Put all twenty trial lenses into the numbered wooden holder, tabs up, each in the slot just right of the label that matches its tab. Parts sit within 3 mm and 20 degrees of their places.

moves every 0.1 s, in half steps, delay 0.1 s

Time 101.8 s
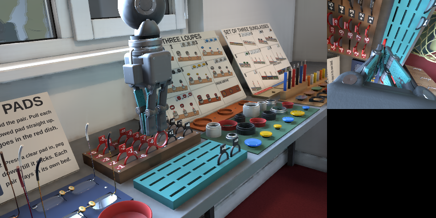C517 R490551390501600500572499430003e582417408

R404484538e448536519
R408494537e446538515
R418508534e447540509
R452538521e455534505
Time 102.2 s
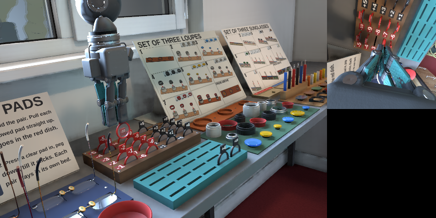C517 R469549399502600500572499430003e570425413

R485560507e466524502
R500554500e478516500
R502534498e488510499
R502516498e494504501
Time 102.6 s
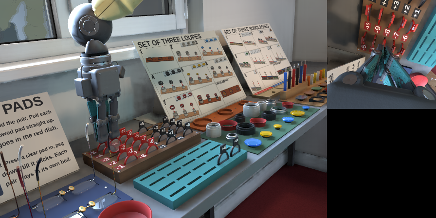C517 R465559401501600501572500430003e562432414

Re498500500
hold
hold
R500514500
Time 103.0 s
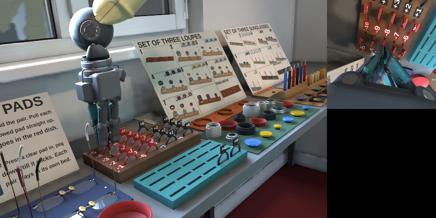C517 R465561400501600501572500430003e561432414

R500526500
R500522500
R502508500502500500514
R502502500502500500507
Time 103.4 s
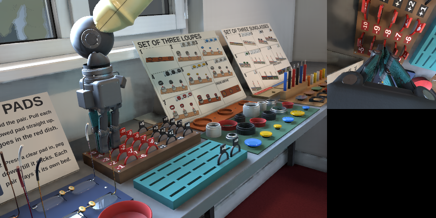C517 R465565401501600501572500431003e559434413

R500500500
hold
R500496500
R500476498
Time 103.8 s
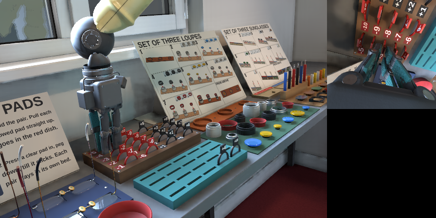C517 R465565401501600502572500430013e559434413

R506456499
R533450491
R564458484
R584470481
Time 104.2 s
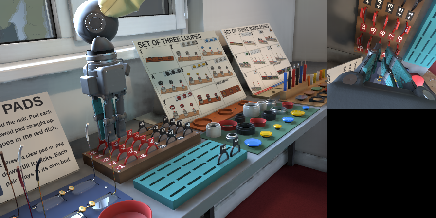C517 R473555399501600502572501430013e568426412

R597482478e574458502
R601490478498500500500e574462504
R601496478e569462495
R601500476e565466491
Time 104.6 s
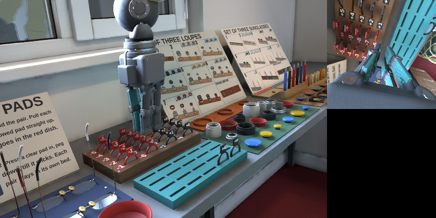C517 R492553395500600501572501430013e580419412

R601504476e563470490
R603510476e562474488
R599514478e556476488
R582516482e543482490
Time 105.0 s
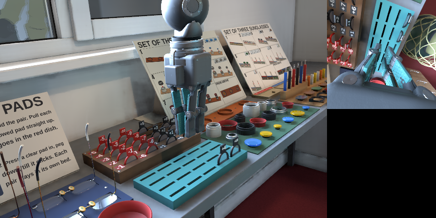C517 R515554390500600501572501430013e595412409

R562520486e523490492
R533544493e483502492
R510560497e450514493
R500544498
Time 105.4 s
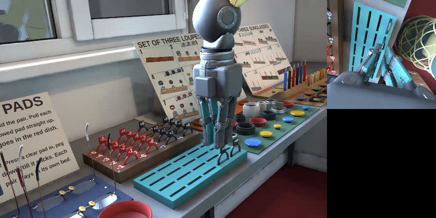C517 R526562388500600501572501430013e599409406

hold
hold
hold
hold
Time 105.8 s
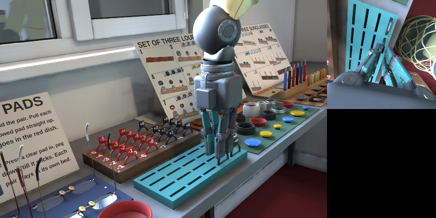C517 R526565388500600501571500430013e594411406

hold
R500500502
R500500502500500500487
hold
hold
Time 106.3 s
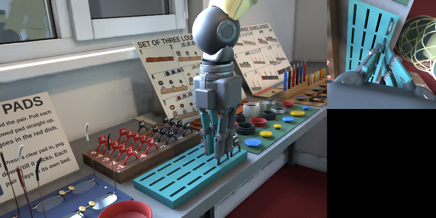C517 R526565388500600501572500430011e594411406

hold
hold
R500494500
R500484500
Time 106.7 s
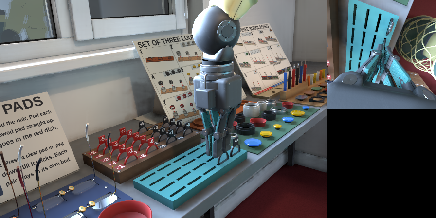C517 R526565388500600501572500430003e595411406

R500470500
R496462504
R473462525
R449466549
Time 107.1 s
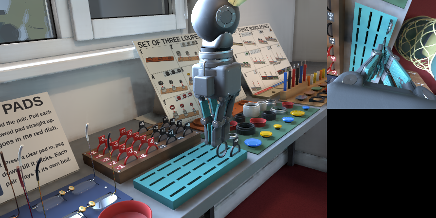C517 R525558389500600501572501430003e600410407

R433472564
R429474567
R427474567
R427476567
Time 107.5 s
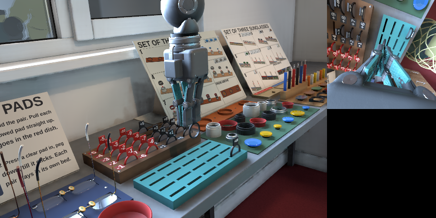C517 R510552403501600500572499430003e598414416

R427482569
R427486569
R426492571e461534532
R431502567e457536532
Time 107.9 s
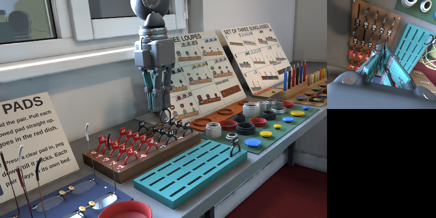C517 R493548418501600500572499430003e592420423

R447518551e460532522
R467534531e464526514
R485544512e471520507
R496548504e476516504
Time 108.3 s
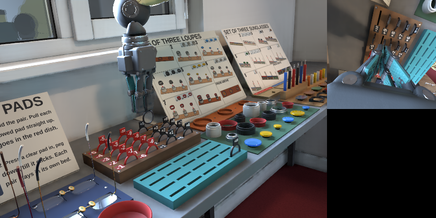C517 R483554428501600500572500430003e581428430

R500540498e482512502
R500524498e490508503
R502512498e494504501
Re498500500
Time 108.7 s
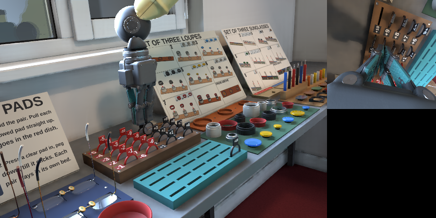C517 R483560428500600501572500430003e578431430

hold
hold
R500514500
R500526500
R500522500
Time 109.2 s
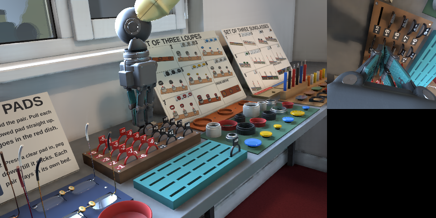C517 R483563428501600501572500430003e577432430

R500508500502500500514
R500500498502500500507
hold
hold
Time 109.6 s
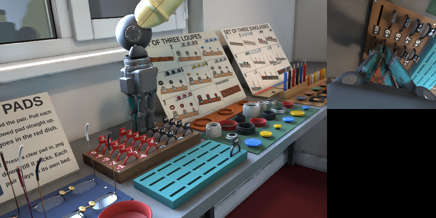C517 R483565428500600501572501430014e576432430

R500496500
R500476500
R504456496
R524452484
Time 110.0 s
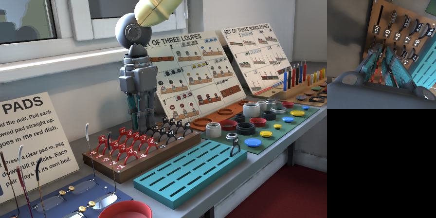C517 R483563428500600501572501430013e577431430

R545460468
R562470460e556466486
R571480455
R575488453
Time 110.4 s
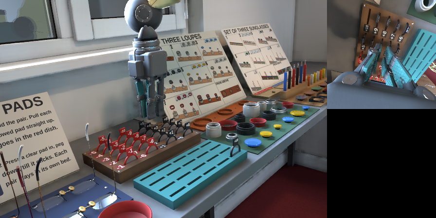C517 R492554422500600502572501430013e587423426

R575492451
R576498449
R575502451
R573506453
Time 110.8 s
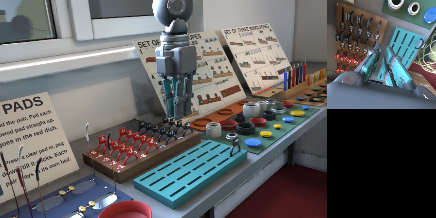C517 R511552410500600502572501430013e601414419

R575512451
R575518451
R569520455
R552520467
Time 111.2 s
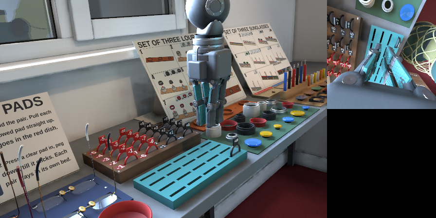C517 R528555400500600502572501430013e609409412

R532522479
R515538491
R504550496
R500534498
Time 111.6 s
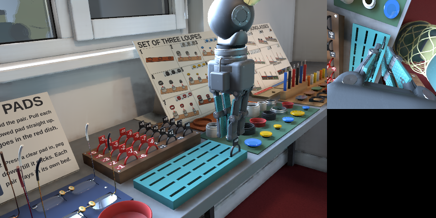C517 R534561396500600502571501430013e607409410

R500510500
hold
R500500500
hold
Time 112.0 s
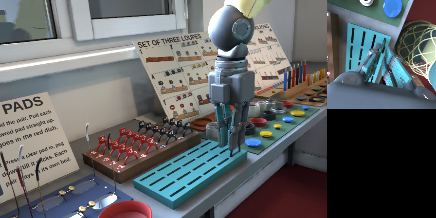C517 R534565396500600501571501430013e602410410

hold
R500500500500500500487
R500500500
hold
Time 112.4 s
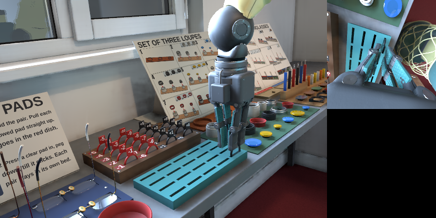C517 R534565396501600501572501430003e602410410

hold
R500496498
R500490500
R500478500
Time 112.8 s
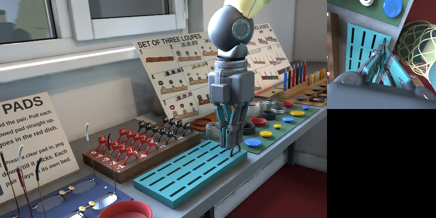C517 R534565396501600501572501430003e603410410

R500466500
R486458515
R462456540
R439462562e505520551
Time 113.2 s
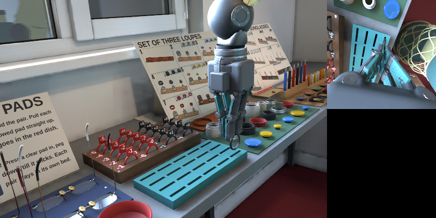C517 R533558397500600502571501430003e609409411

R430472573e489526553
R428476577500500500500e478526542
R428480577e472526537
R428484579e466526535
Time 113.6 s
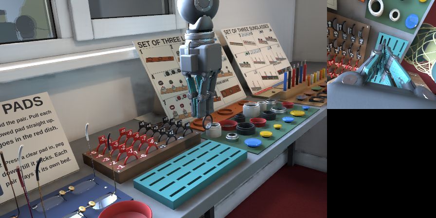C517 R519551412501600500572499430003e608414422

R426488579e462530534
R426490579e460532534
R428494579e457534532
R432502573e457536530
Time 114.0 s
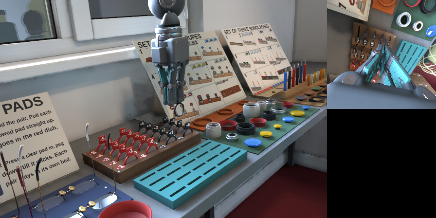C517 R500547432501600500572499430003e597423433

R441510562
R459528544
R484552518
R498558502
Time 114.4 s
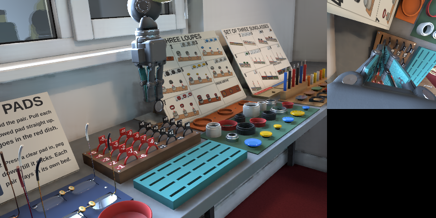C517 R489552444501600500572499430003e589431438

R500546496
R500526496
hold
hold
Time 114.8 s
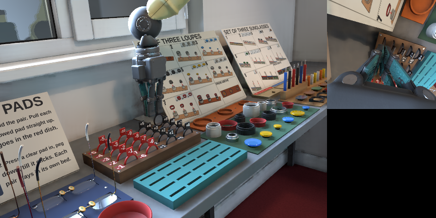C517 R489560444501600501572500431003e586432438

hold
R500514500
R500526502
R500522502
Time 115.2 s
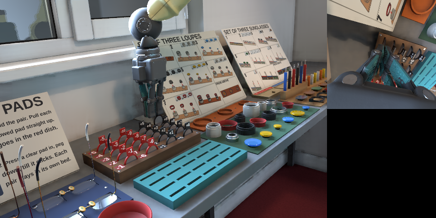C517 R489561444500600501572500430003e585433438

R500508500500500500514
R500500498500500500507
hold
hold
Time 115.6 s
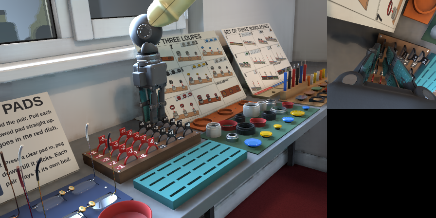C517 R489564444501600501572500430014e584434439

R500496500
R500476500
R502454496
R512436479
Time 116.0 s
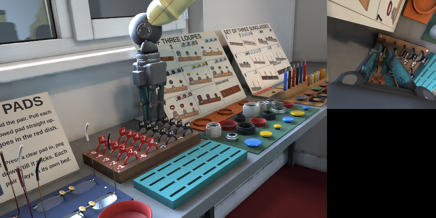C517 R489562444501600500572500430013e585433439

R524428460500500500540e547460477
R534426447500500500540e553456469
R539428438500500500540e556454464
R543434432500500500540e554456461
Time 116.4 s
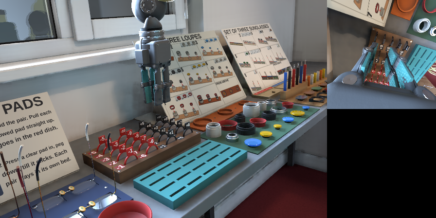C517 R495546435500600501572501430053e598422431

R543444430500500498540e552462463
R539462438498500498537e539472470
R529480453e529480477
R515492473e513490489
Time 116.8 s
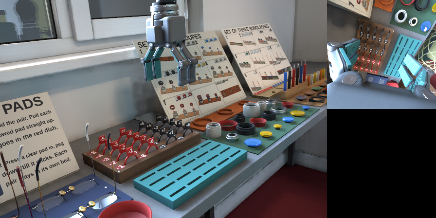C517 R503536422500600501571501430111e606416425

R505498490e504498498
Re500500502
R500500500500500500500
hold
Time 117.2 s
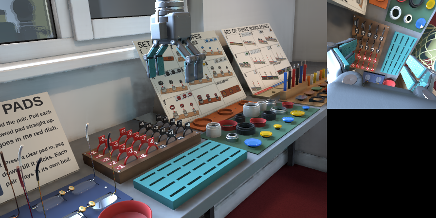C517 R505535419501600501571500430112e607415423

hold
hold
hold
hold
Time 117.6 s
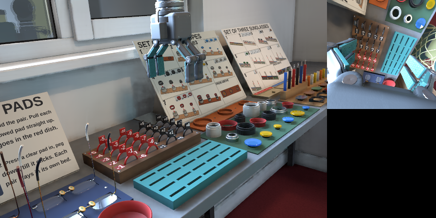C517 R505535419500600501572500430112e607415423

hold
hold
hold
hold
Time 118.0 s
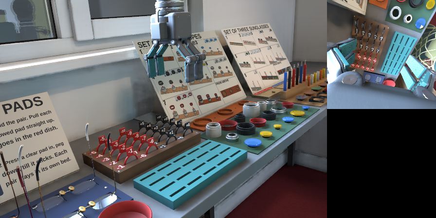C517 R505534419500600501572500430112e607415423

done
